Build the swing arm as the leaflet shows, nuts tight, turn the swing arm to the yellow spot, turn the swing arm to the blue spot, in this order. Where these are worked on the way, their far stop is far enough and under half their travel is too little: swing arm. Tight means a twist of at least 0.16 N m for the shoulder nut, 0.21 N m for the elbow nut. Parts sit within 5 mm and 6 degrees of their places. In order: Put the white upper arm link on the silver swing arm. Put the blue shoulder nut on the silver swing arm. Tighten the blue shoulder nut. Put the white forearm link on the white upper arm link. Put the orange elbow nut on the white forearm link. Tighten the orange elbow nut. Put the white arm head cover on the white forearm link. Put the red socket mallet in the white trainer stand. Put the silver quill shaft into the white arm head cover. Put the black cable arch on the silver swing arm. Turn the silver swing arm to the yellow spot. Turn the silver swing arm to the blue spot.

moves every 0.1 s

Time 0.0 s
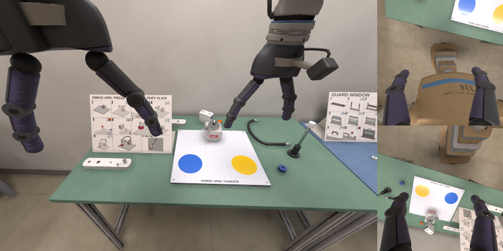C536 R539543317500600500402500479126t500426646i500574647e577479277 L469529286500600500598500522126t500575646i500426647e442474235

R499499498t500501500i500499500 L499499498
R499502499500496500500t500512500i500488500
R498507499500489500500e501500500
R496517500500485500500t500511499i500489499
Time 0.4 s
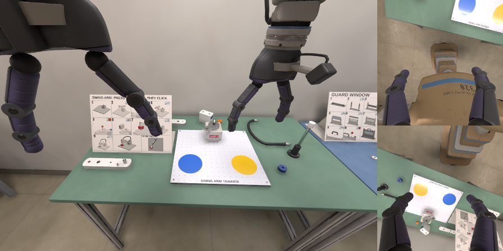C536 R538545317500600499405500469109t500437646i500563647e578479277 L469529286500600500598500521126t500575646i500426647e442474235

R495527501500485500500t500507499i500490499
R493537502500485500500t500506500i500489500
R491544503500484500500t500505500i500488500
R491548503500484501500t500506500i500490500
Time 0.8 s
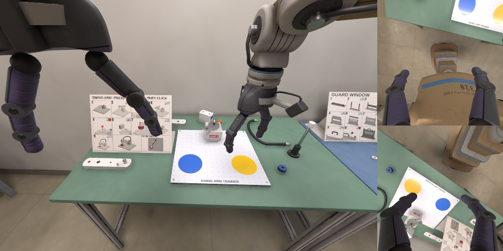C536 R536560318501600499414500450092t500443646i500552647e580485286 L469529286500600500598500522126t500575646i500426647e442474235

R492547502500485501500t500507500i500495500
R492546503500486501500t500508500i500496500
R492542505500487501500t500500501
R493539507500488500500t500506501i500483499e489517519
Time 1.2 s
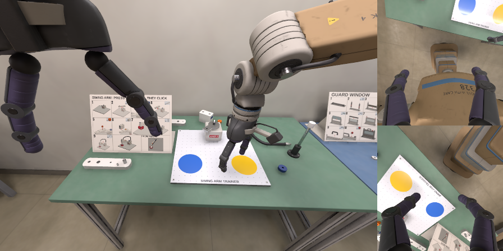C536 R533580320500600498426498433078t500451646i500546647e579494296 L469529286500600500598500522126t500575646i500426647e442474235

R494535507500489500500t500502500i500499500
R496527506500490500500t500504499
R498520505501492501500
R499511503501495501500t500501500
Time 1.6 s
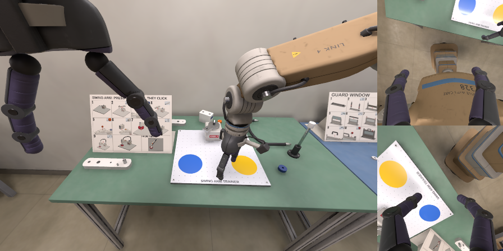C536 R531594324500600497438498422073t500454646i500544647e576500302 L469529286500600500598500522126t500575646i500426647e442474235

R499504501
hold
hold
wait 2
R500498498
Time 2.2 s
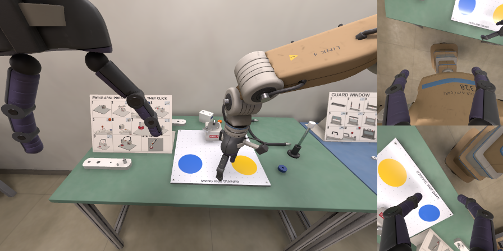C536 R531595324500600497438498421073t500454646i500544647e575501303 L469529286500600500598500522126t500575646i500426647e442474235

R499497498
R499497498
hold
hold
R499498498
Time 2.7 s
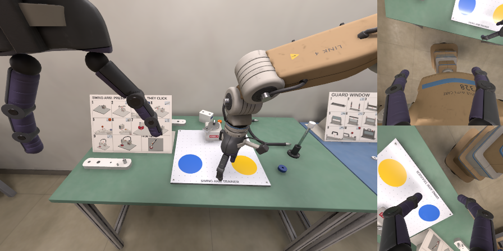C536 R531595324500600498438498421073t500454646i500544647e576501303 L469529286500600500598500522126t500575646i500426647e442474235

R499493499e500501503 L499495499e501497501
R499486499e503501507 L499488498e500490500
R499480498e505498509 L500481498e500482499
R500474498e504494508 L500474498e502478496
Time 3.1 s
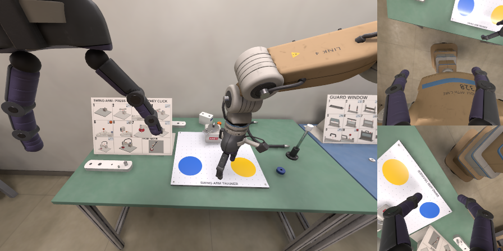C536 R531593324500600498438498421073t500454646i500544647e577505305 L470529286500600500598500522126t500575646i500426647e442475234

R500472499e502492507 L499472498e508480498
R499474499e501491506 L499473498e508480500
R499477499e499490505 L499477499e501479501
R499478499e499489505 L499479499e494477499
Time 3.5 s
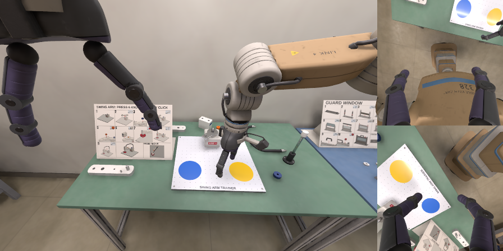C536 R530592325500600497438498421073t500454646i500544647e579511308 L469528287500600500598500521126t500575646i500426647e444475233

R499479498e499490505 L498479499e496478500
R499478498e499490505 L498478498e496478500
R499478498e499491505 L499479498e495478500
R499483499e498491504 L500483498e493479503
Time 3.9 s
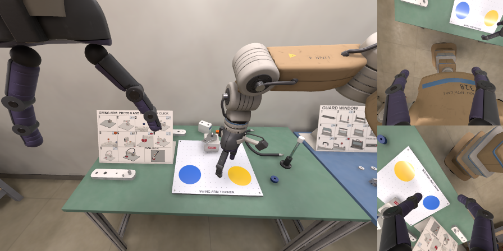C536 R530593325500600497438498421073t500454646i500544647e579515310 L469528288499600500598500521126t500575646i500426647e442474233

R499489499 L499489499e494485504
L499496499
R500499498
hold
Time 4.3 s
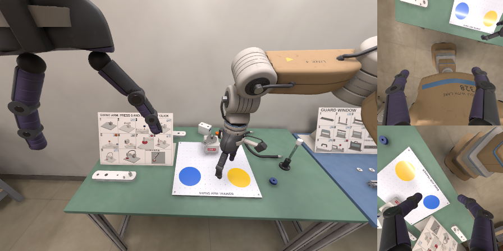C536 R531594325500600497438498421073t500454646i500544647e579516311 L469530288500600500598500522126t500575646i500426647e440473233

hold
hold
B502500503
B507501511
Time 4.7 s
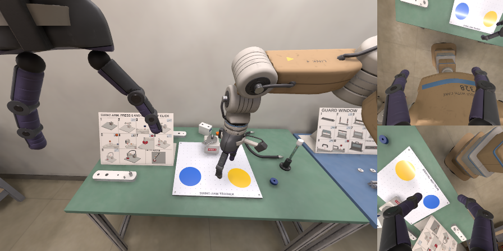C536 R530594326500600498438498421073t500454646i500544647e579516311 L469529288500600500598500522126t500575646i500426647e440473234

B513503523
B520504537
R497499500 B527505547
B533507557
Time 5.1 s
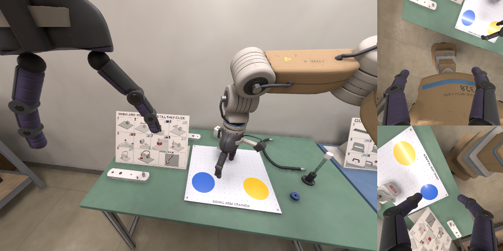C536 R530594326500600497438498421073t500454646i500544647e581516308 L469529288500600500598500522126t500575646i500426647e441473234

B537509565
B539509570
B541510573
B542510574
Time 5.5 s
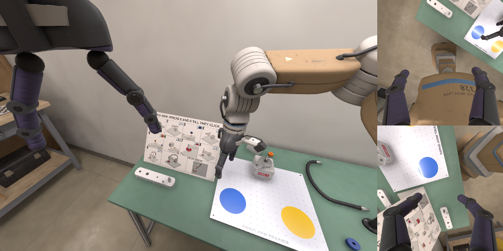C536 R530594325500600497438498421073t500454646i500544647e578516311 L469529288500600500598500522126t500575646i500426647e440473233

L499499497 B542510574
B540509571
B537508565
B533507557
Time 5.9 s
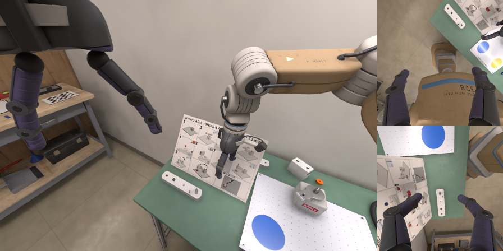C536 R530594325500600497438498421073t500454646i500544647e582516307 L469529287500600500598500522126t500575646i500426647e441473232

B527506547
B520504536
B512502523
B506501510
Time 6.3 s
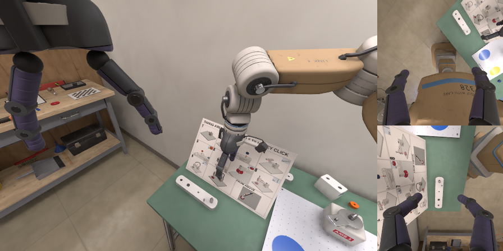C536 R531594325500600497438498421073t500454646i500544647e580516309 L469529287500600500598500522126t500575646i500426647e441473232

hold
hold
hold
hold
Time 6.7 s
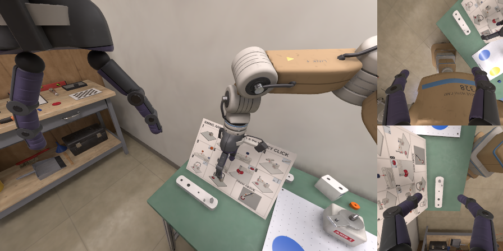C536 R530594325500600498438498421073t500454646i500544647e579516311 L469529288500600500598500522126t500575646i500426647e440473233

hold
hold
hold
R496507501e494501501
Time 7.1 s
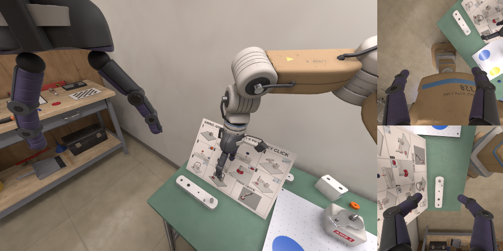C536 R530595326500600498438498421073t500454646i500544647e579516311 L469529288500600500598500522126t500575646i500426647e440473233

R492516504e489501502
R488525507
R484532509e480515508
R480538510
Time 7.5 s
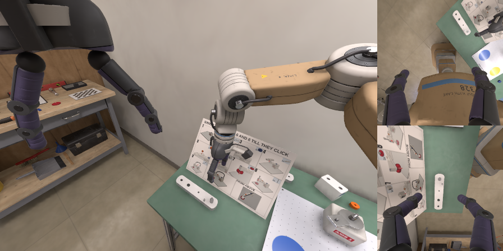C536 R525607330501600497438498421073t500454646i500544647e573519313 L469529288500600500598500522126t500575646i500426647e440473233

R478542511502500500500
R477545513
R478546514
R480545514502501501500
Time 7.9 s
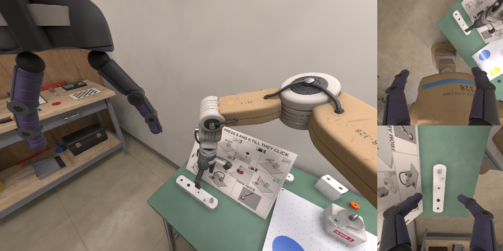C536 R515627336501600498438499421073t500454646i500544647e560532316 L469529288500600500598500522126t500575646i500426647e441473233

R482541512
R485535509
R489530506
R493522503
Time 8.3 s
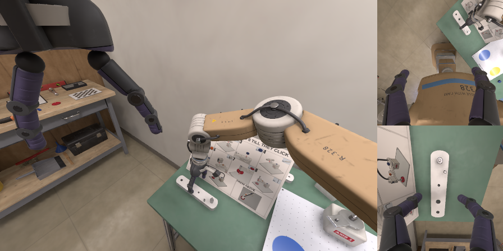C536 R510642340501600498438499422073t500454646i500544647e549545315 L469529288500600500598500522126t500575646i500426647e441473233

R496515501502500500500
R498508500
hold
hold
hold
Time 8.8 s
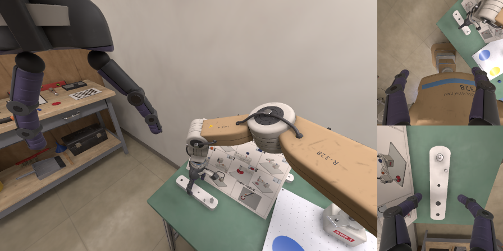C536 R509646340501600500438500422073t500454646i500544647e547548314 L469529288500600500598500522126t500575646i500426647e441473233

R501507500
R501517502
R501523501
R502523500
